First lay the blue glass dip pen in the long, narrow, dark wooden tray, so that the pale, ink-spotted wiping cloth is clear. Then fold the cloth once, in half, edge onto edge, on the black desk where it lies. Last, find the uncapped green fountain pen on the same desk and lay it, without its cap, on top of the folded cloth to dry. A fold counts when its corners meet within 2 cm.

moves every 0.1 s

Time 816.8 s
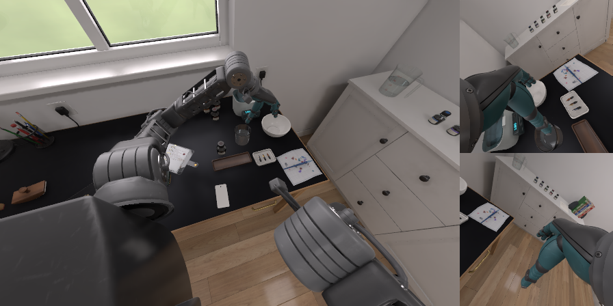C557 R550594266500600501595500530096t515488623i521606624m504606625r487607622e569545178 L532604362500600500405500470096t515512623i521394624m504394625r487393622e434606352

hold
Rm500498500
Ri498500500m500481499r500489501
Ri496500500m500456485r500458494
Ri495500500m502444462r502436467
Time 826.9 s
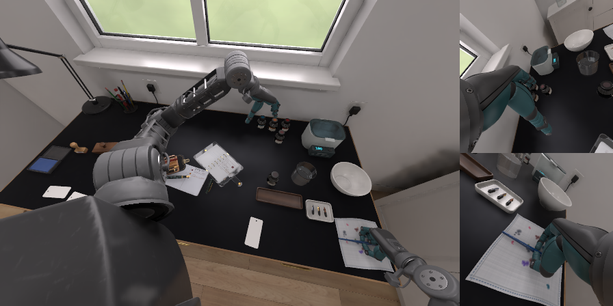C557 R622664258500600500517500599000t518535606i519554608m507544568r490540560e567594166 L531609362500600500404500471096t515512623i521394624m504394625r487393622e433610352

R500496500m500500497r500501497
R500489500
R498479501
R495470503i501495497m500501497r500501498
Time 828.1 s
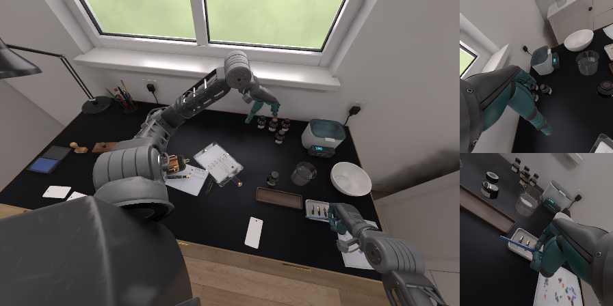C557 R589651277501600502522498598000t517535606i519554608m507545563r490543555e569584165 L531609362500600500404500471096t515512623i521394624m504394625r487393622e433610352

R455499525501502500500
R456499525501502500500e499500519
R458499524501502500500e498502520
R462499522501502500500e497504521
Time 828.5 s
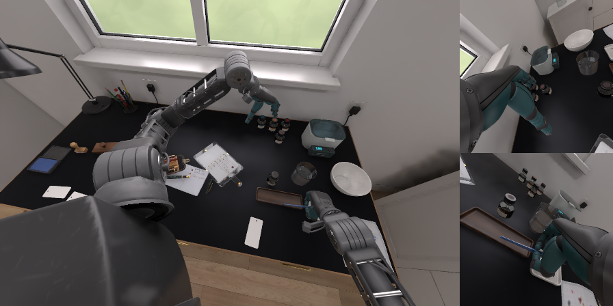C557 R571650288501600504525496597000t517535606i519554608m507545563r490543555e569584173 L531609362500600500404500471096t515512623i521394624m504394625r487393622e433610352

R467499519501502500500e497504518
R473499515501501500500e497504515
R479499511501501500500e497504513
R485499508e498502509
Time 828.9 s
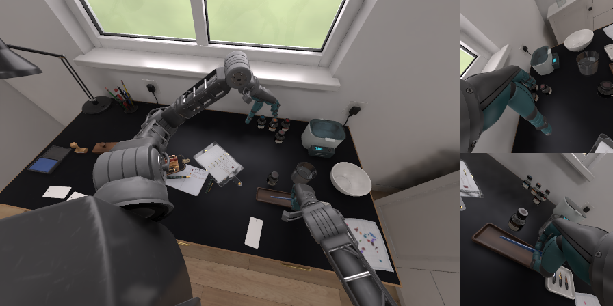C557 R560650294502600505527495596000t517535606i519554608m507545563r490543555e567586179 L531609362500600500404500471096t515512623i521394624m504394625r487393622e433610352

R491500505
R496500502
Rt501504499
R500500500
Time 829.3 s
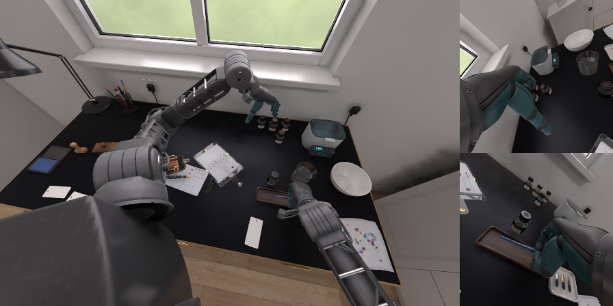C557 R559650295502600505527495596000t517535606i519554608m507545563r490543555e567586181 L531609361500600500404500471096t515512623i521394624m504394625r487393622e433610352

hold
R497503502
R490508506500501500500
R486514508500502500500
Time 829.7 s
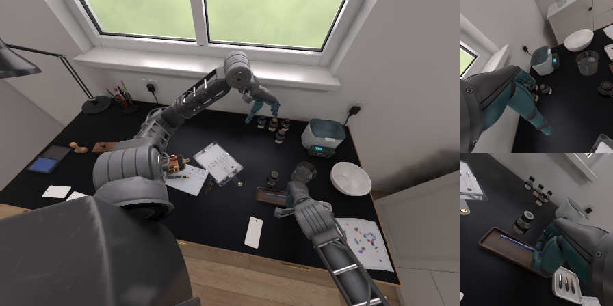C557 R556652296501600505528495596000t518535606i519554608m507545563r490543555e566587182 L531609361500600500404500471096t515512623i521394624m504394625r487393622e433610352

R487517507
R493517504
R498514502
R500509500
